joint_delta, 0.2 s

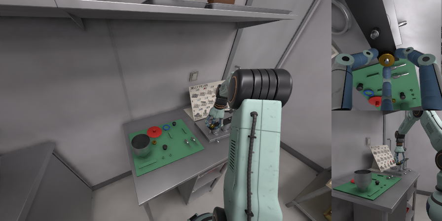R joints 46 27 91 6 57 -172, 366 -378 133, 0 0 -100, -54 84 0, 36, tips 0 -26 147, 23 13 146, -23 13 147. Torso joints 280. Base. Camera 48 167 665, 70 -39 -60, -49 -87 0

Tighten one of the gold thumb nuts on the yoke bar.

R500500500500500500499t500502500i498499500m502499500 B500500500
